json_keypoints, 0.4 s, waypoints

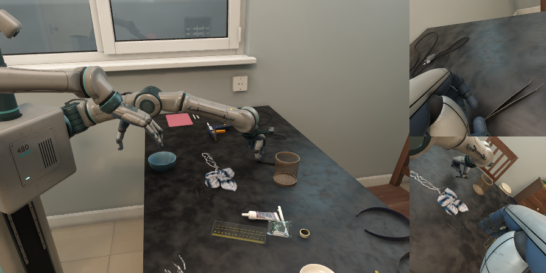R 416 120 223, 0 0 -100, 82 58 0, 93, tips 15 -10 122, 21 103 119, 4 105 123, -13 105 119, -28 101 98. L 690 517 23, 15 -6 -99, -1 -100 6, 2, tips 17 -32 104, 18 -63 104, 6 -37 87, -9 -31 79, -19 -32 71. Camera 890 -504 596, -36 83 -42, 92 39 -2
{"right": {"points": [416.0, 119.7, 343.0, 369.9, 87.1, 223.0, 462.2, 152.4, 223.1], "thumb": [14.8, -9.7, 122.0], "index": [21.3, 103.4, 119.1], "middle": [3.9, 105.1, 122.9], "ring": [-12.6, 105.4, 119.5], "little": [-28.4, 101.5, 98.4]}, "left": {"points": [672.7, 524.7, 141.8, 690.3, 506.0, 24.0, 690.6, 528.2, 22.7], "thumb": [17.3, -32.4, 103.8], "index": [18.4, -63.0, 104.2], "middle": [6.3, -36.5, 87.2], "ring": [-9.1, -31.2, 78.5], "little": [-18.5, -31.8, 70.6]}}

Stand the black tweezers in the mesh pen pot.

{"right": {"points": [415.7, 119.6, 343.4, 369.6, 86.9, 223.4, 461.9, 152.3, 223.4]}, "left": {"points": [676.3, 524.8, 140.2, 689.6, 505.6, 22.0, 690.1, 528.7, 20.6], "thumb": [17.3, -31.7, 103.9], "index": [18.5, -62.2, 104.3], "middle": [6.3, -36.4, 87.2], "ring": [-9.3, -31.2, 78.3], "little": [-17.8, -32.2, 70.2]}}
